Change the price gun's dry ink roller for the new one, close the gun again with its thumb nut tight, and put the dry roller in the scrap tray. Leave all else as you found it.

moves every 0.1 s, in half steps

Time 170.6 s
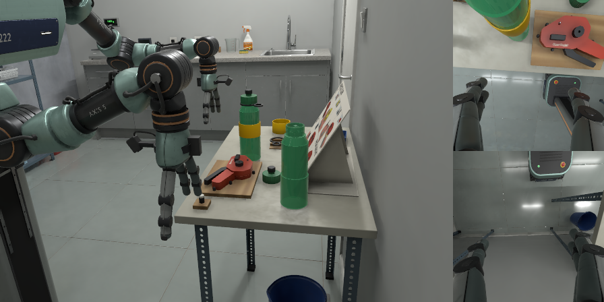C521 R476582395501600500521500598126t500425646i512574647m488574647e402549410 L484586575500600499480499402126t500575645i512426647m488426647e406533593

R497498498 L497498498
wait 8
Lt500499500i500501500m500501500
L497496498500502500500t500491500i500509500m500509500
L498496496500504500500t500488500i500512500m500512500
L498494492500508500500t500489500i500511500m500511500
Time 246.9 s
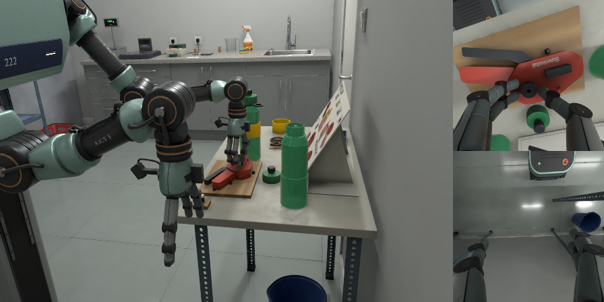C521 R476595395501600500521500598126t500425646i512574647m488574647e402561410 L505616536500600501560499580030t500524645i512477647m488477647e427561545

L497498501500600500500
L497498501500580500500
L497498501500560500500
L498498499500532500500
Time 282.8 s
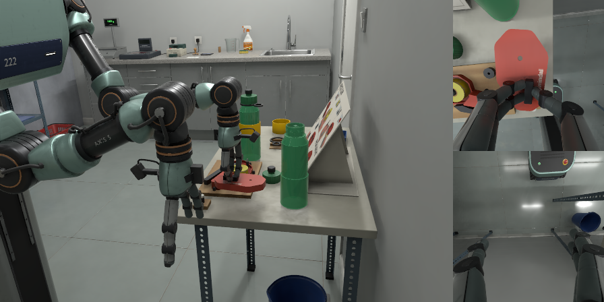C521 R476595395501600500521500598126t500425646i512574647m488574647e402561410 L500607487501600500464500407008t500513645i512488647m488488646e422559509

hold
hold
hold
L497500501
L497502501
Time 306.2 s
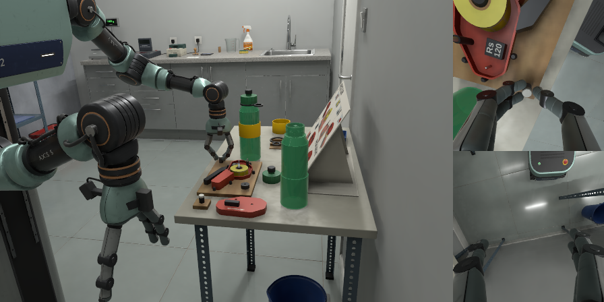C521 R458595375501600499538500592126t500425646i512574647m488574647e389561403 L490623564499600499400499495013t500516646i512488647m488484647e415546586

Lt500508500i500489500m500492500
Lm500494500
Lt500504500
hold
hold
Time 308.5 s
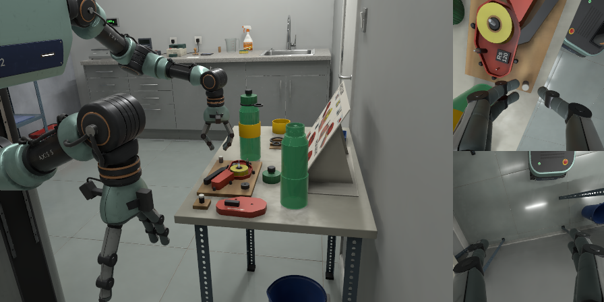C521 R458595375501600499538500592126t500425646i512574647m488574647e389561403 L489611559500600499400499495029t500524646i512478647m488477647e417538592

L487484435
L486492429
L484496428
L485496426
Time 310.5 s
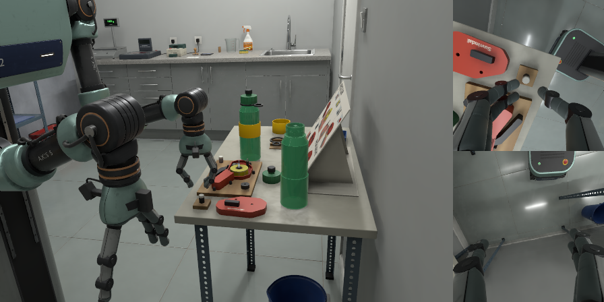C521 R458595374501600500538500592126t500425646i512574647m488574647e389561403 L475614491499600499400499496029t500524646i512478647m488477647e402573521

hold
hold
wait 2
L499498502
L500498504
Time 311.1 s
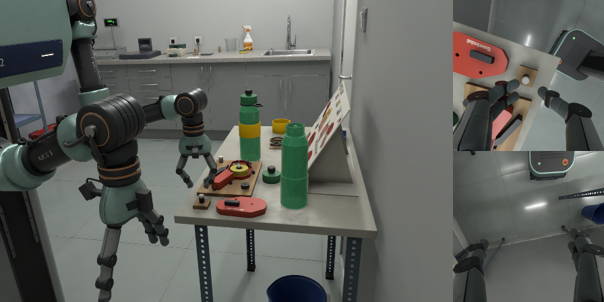C521 R458595374501600500538500592126t500425646i512574647m488574647e389561403 L475614491499600499400499496029t500524646i512478647m488477647e402573521

hold
hold
hold
L498502499t500498500i500501500m500502500
L499506497t500495498i500504499m500504499
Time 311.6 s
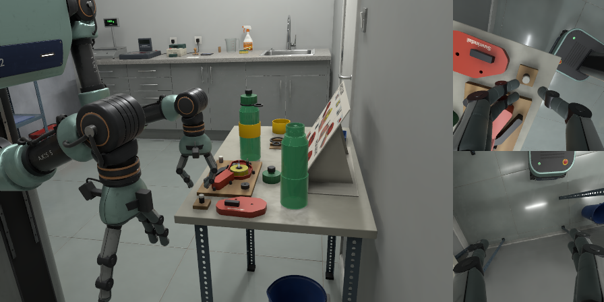C521 R458595374501600499538500592126t500425646i512574647m488574647e389561403 L475614492499600499400499496029t500523646i512478647m488478647e402573522

L502510497t500498500i500501500m500502500
L502512497t500496499i500504499m500503499
L502514497t500501501i500500501m500500501
L501514498m500499500
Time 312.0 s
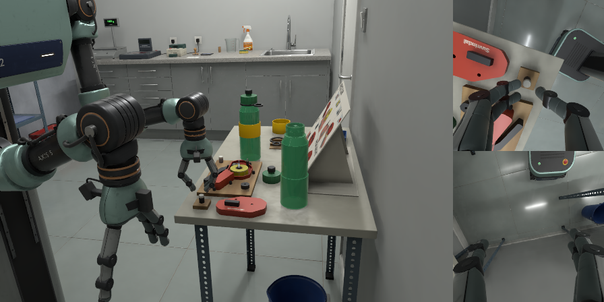C521 R458595374501600499538500592126t500425646i512574647m488574647e389561403 L476617491499600499400499496022t500520645i512481646m488481646e403573521

L499514497
L499516497
L498516499
L499514502
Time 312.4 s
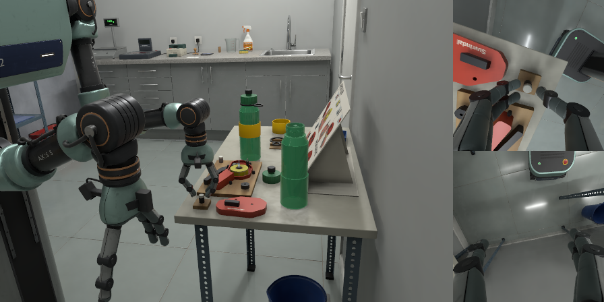C521 R458595374501600500538500592126t500425646i512574647m488574647e389561403 L476621490499600499400499496025t500521646i512479647m488479646e402573521

L498510503
L497506501
L497502501
hold
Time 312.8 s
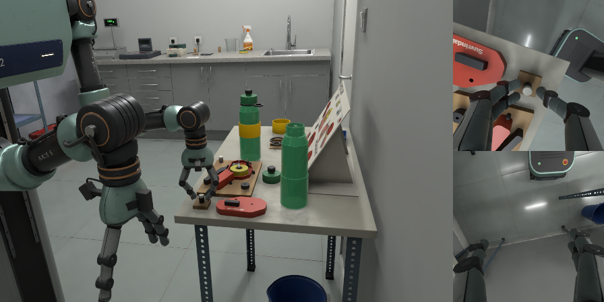C521 R458595374501600499538500592126t500425646i512574647m488574647e389561403 L476623490499600499400499496025t500521646i512479647m488479646e402573521

hold
L498498499t500496500i500505499m500504500
L498500496t500495500i500506499
Lt500495500i500506500m500504500
Lt500495500i500505500m500504500
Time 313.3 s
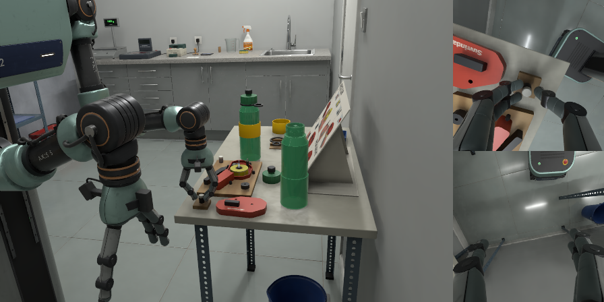C521 R458595374501600500538500592126t500425646i512574647m488574647e389561403 L476623490499600499400499496016t500517646i512484646m488483646e402573521

L497496501t500495500i500505500m500504500
Lt500495500i500505500m500504500
Lt500495500i500505500m500505500
Lt500500499i500505500m500502500
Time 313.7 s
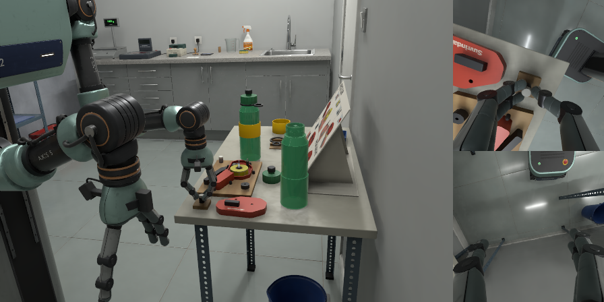C521 R458595374501600500538500592126t500425646i512574647m488574647e389561403 L476623490500600499400499496008t500512646i512489647m488486647e402573521

Lt500497498i500502499m500502499
Lt500493497i500504498m500504498
Lt500491497m500505498
Lt500493497i500503498m500504498
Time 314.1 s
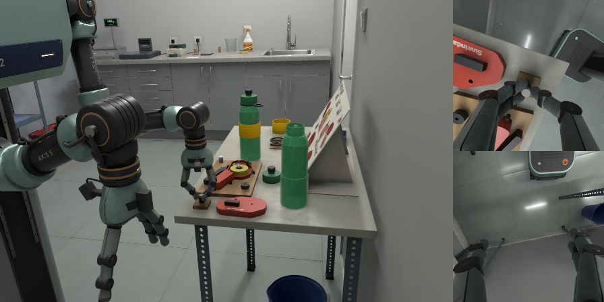C521 R458595374501600500538500592126t500425646i512574647m488574647e389561403 L476623490499600499400499496005t500511645i512490647m488487646e402573521

Lt500494498i500504498m500505498
hold
hold
Lm500506498
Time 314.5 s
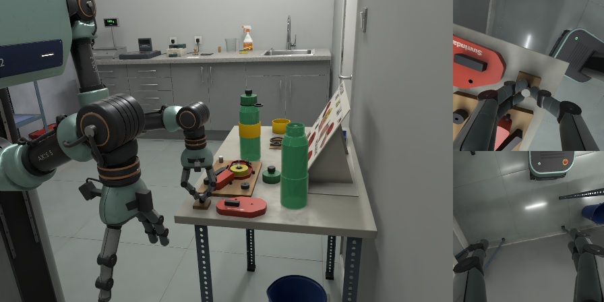C521 R458595374501600500538500592126t500425646i512574647m488574647e389561403 L476623490499600499400499496005t500511645i512490646m488486646e402573521

hold
L500496500t500494497
L500494500i500505498
L497492501t500493497
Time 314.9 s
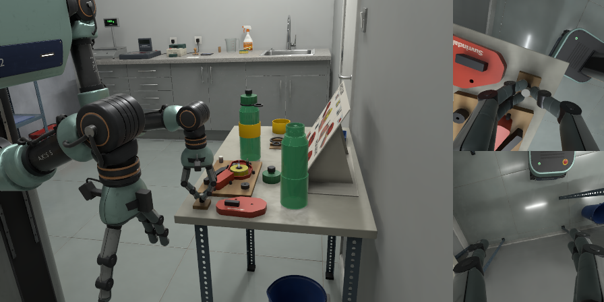C521 R458595374501600500538500592126t500425646i512574647m488574647e389561403 L476623490499600499400499496005t500511645i512490646m488487646e402573520

L497492501
L498492499
L500490500
L500488500m500507497
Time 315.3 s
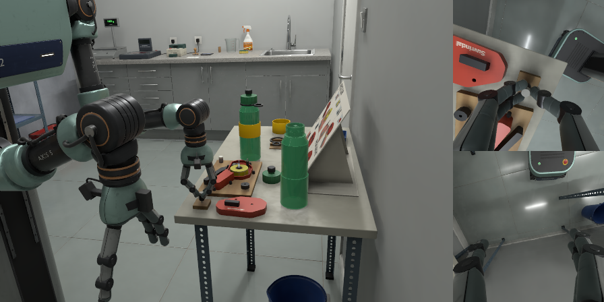C521 R458595374501600500538500592126t500425646i512574647m488574647e389561403 L476621490499600499400499496005t500511645i512490646m488487646e402573520

L499486502
L499486502t500493497
L499488502i500505498m500507498
L497488501
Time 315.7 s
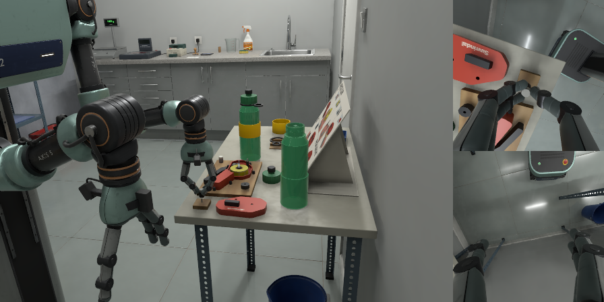C521 R458595374501600500538500592126t500425646i512574647m488574647e389561403 L476618490500600499400500496005t500511645i512490646m488487646e402573520

L497486501
L499486502
L500488500
L498490499
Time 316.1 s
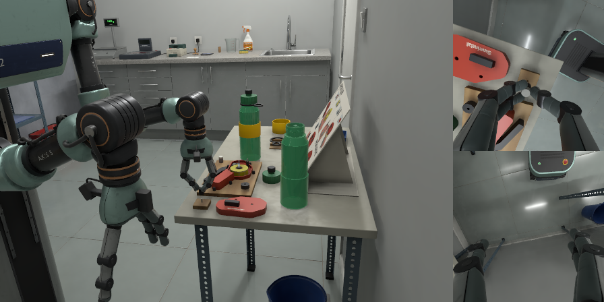C521 R458595374501600500538500592126t500425646i512574647m488574647e389561403 L476616490500600499400500496005t500511645i512490646m488487646e403572520

L497494501
hold
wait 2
L498492503
L499484506
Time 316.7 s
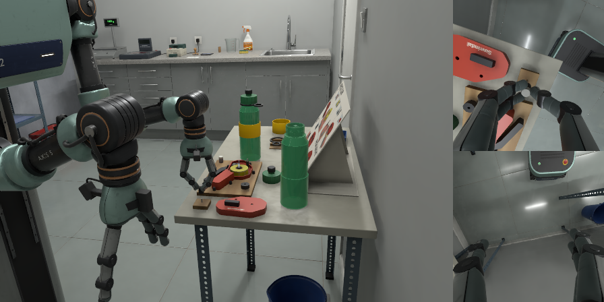C521 R458595374501600500538500592126t500425646i512574647m488574647e389561403 L476615490499600499400499496005t500511645i512490646m488487646e403572520

L502472513
L504464521
L513470538501500498500
L521482554
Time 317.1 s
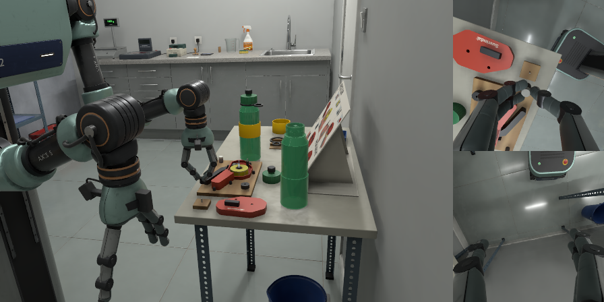C521 R458595374501600500538500592126t500425646i512574647m488574647e389561403 L478609495500600500400500496005t500511645i512490646m488487646e406572525

L526492566
L527498569499498497500
L528500570
L527498569
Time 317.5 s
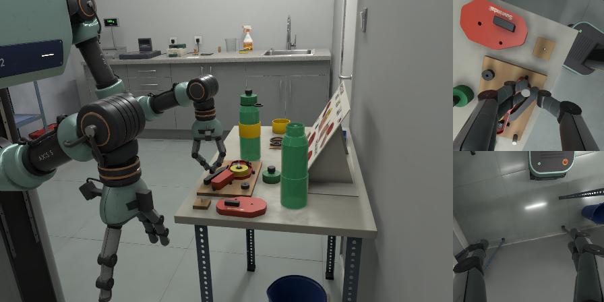C521 R458595374501600500538500592126t500425646i512574647m488574647e389561403 L485608509501600500400501495005t500511645i512491646m488487646e413570543

L528498567
L528498567501500498500
L528498567
L527498569
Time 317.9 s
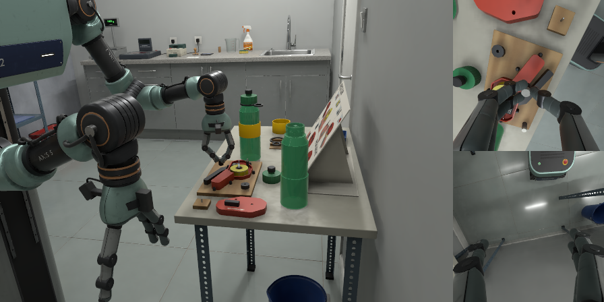C521 R458595374501600500538500592126t500425646i512574647m488574647e389561403 L491608524502600500400502495005t500511645i512491646m488487646e418564558

L526496571499500497500
L525494568m500508497
L527496569502500497500
L527498565
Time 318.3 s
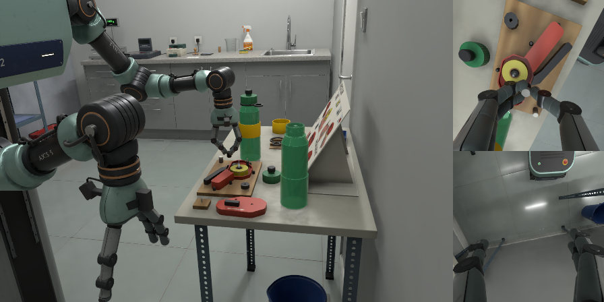C521 R458595375501600499538500592126t500425646i512574647m488574647e389561403 L498608540504600500400504495005t500511645i512491646m488487646e422555571

L525502564
L525510561499500497500
L518520548
L510526531501500498500
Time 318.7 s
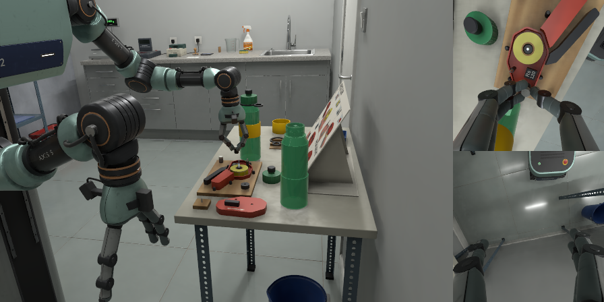C521 R458595375501600499538500592126t500425646i512574647m488574647e389561403 L504611552505600500400505495005t500511645i512491646m488487646e424550577

L505520519
L502512508
hold
L498498499
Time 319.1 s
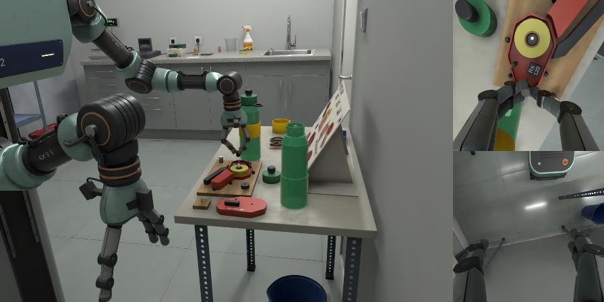C521 R458595375501600499538500592126t500425646i512574647m488574647e389561403 L505615555505600500400505495005t500511645i512491646m488487646e424551576

hold
L497498501
hold
L497502498
L497506498
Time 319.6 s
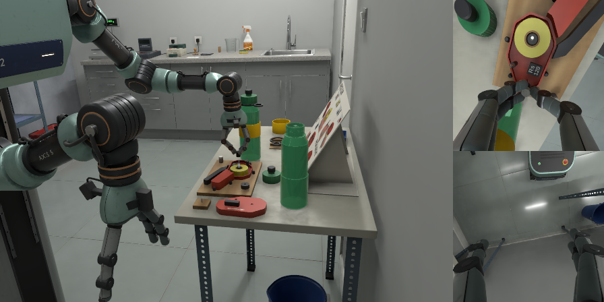C521 R458595375501600499538500592126t500425646i512574647m488574647e389561403 L505615555505600500400505495005t500511645i512491646m488487646e424551576

L499508497
L500508500
L500506500
L498506499
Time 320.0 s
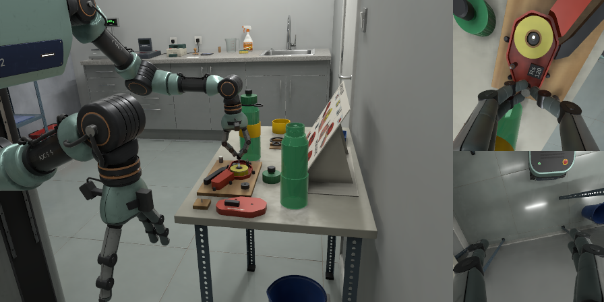C521 R458595375501600499538500592126t500425646i512574647m488574647e389561403 L506617555505600500400505495005t500511645i512491646m488487646e425552574

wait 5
L497496498
hold
hold
Lt500493498i500504499m500509496
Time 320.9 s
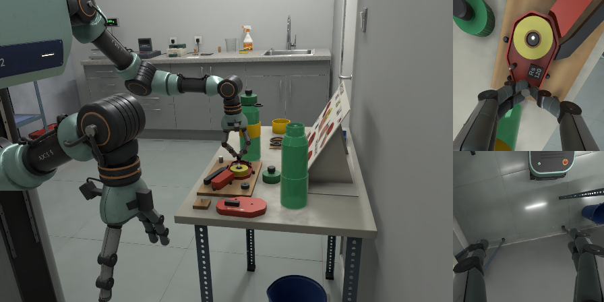C521 R458595375501600499538500592126t500425646i512574647m488574647e389561403 L505618555505600500400505495005t500511645i512491646m488487646e424552574

hold
hold
L498500499
L498502499
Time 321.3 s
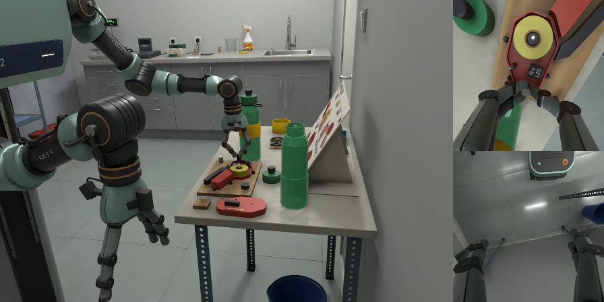C521 R458595375501600499538500592126t500425646i512574647m488574647e389561403 L505618555505600500400505495005t500511646i512491646m488488646e424552574

hold
L498500499
L497502501
L496502500
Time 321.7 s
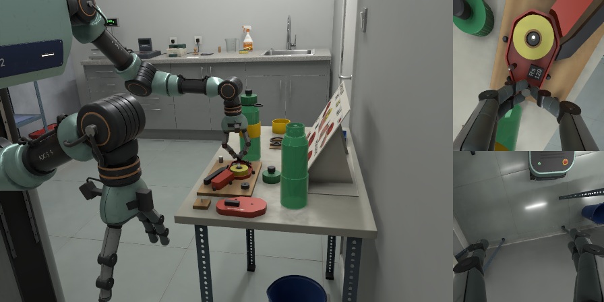C521 R458595375501600499538500592126t500425646i512574647m488574647e389561403 L506619555505600500400505495005t500511646i512491646m488488646e424553573

L497502498
L498502499
L498502499
L498502499
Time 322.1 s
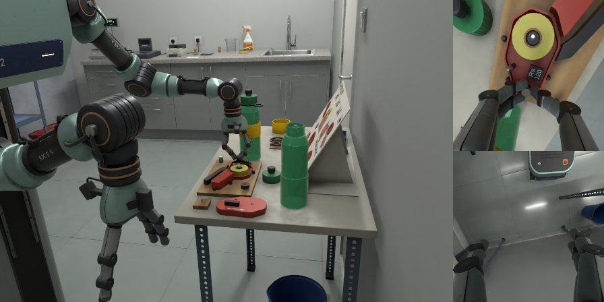C521 R458595375501600499538500592126t500425646i512574647m488574647e389561403 L505620555505600500400505495005t500511646i512491646m488488646e424553573

L498502499
L497502501
hold
L496502500
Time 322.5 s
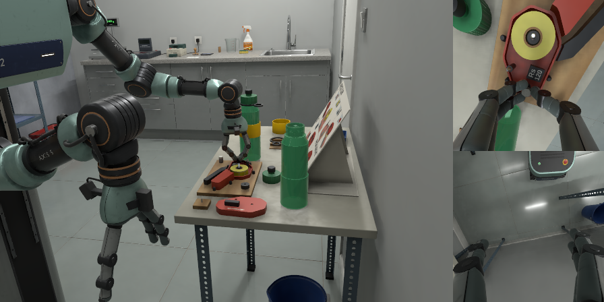C521 R458595375501600499538500592126t500425646i512574647m488574647e389561403 L505621555505600500400505495005t500511646i512491646m488488646e424553573

L497502498
L498502499t500492496m500507497
L498502499
L498502499
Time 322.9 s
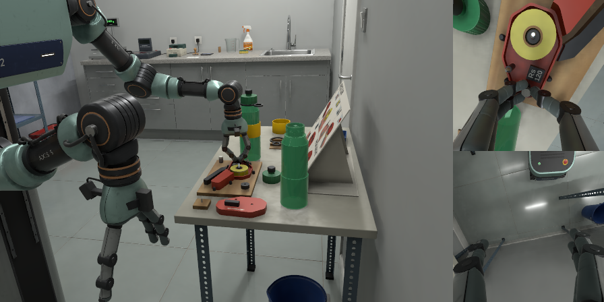C521 R458595375501600499538500592126t500425646i512574647m488574647e389561403 L505622555505600500400505495004t500511645i512491646m488487646e424554572

L498502499
L497502498
L497502498
L498496499
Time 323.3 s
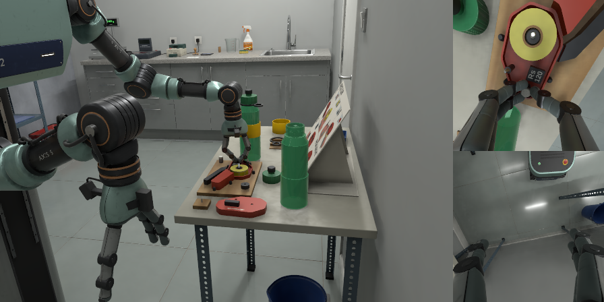C521 R458595375501600499538500592126t500425646i512574647m488574647e389561403 L505623555505600500400505495004t500510645i512491646m488487646e424554572

L498496499
hold
hold
hold
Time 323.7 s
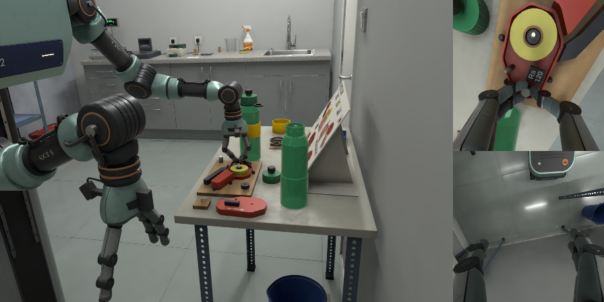C521 R458595375501600499538500592126t500425646i512574647m488574647e389561403 L506623555505600500400505495004t500510645i512491646m488487646e424554572

hold
Lt500496498i500503499m500505498
Lt500499500i500501500m500501500
Lt500501500i500499500m500499500
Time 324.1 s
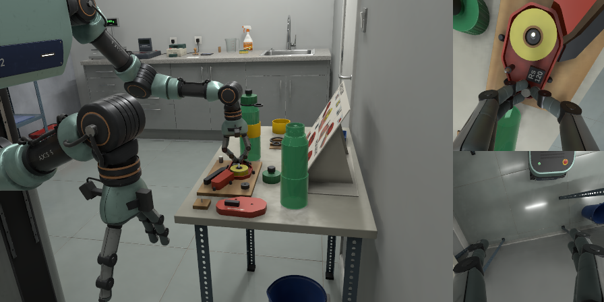C521 R458595375501600499538500592126t500425646i512574647m488574647e389561403 L506623555505600500400505495005t500511645i512491646m488487646e424554572

Lt500502500i500497500m500497500
Lt500503500i500496500m500496500
Lt500506500i500492500m500494500
Lt500509500i500489500m500491500
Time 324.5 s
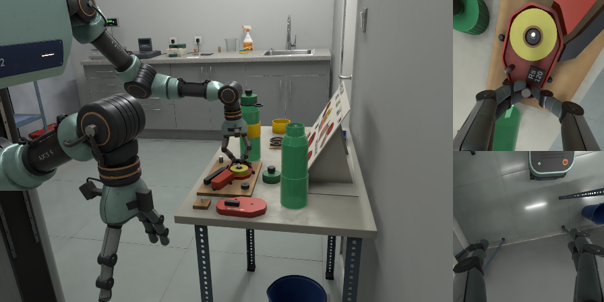C521 R458595375501600499538500592126t500425646i512574647m488574647e389561403 L505623555505600500400505495013t500515645i512487647m488483646e424554572

Li500492500m500495500
Lm500499500
hold
Lt500502500
hold
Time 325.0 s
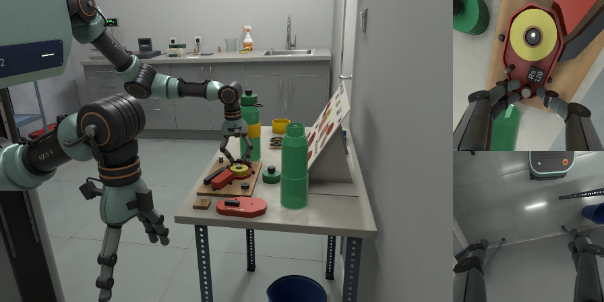C521 R458595375501600499538500592126t500425646i512574647m488574647e389561403 L505623555505600500400505495026t500522645i512479647m488479646e424554572

L497496501m500500501
L497494501t500501501
L496488500
L497482498t500499500
